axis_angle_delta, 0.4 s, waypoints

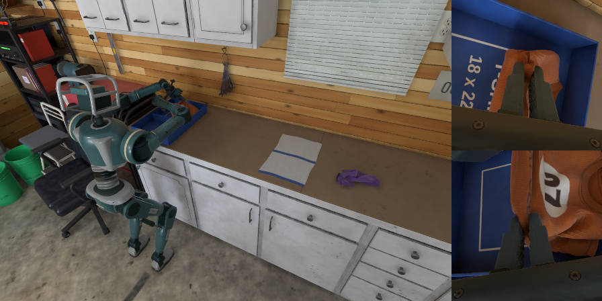R 603 35 118, 73 14 -67, 10 -99 -10, 8. L 739 35 122, 55 -25 -80, 0 -96 29, 7. Base. Camera -586 -1109 984, 67 40 -63, 48 -88 -5

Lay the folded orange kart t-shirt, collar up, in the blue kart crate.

right position: 0.9 6.0 -4.2; rotation: 0.43 0.84 0.33 3.2; gripper: 0.5
left position: 1.0 5.6 -4.4; rotation: 0.69 0.50 0.52 5.5; gripper: 0.4
base: 0.0 0.0 0.0
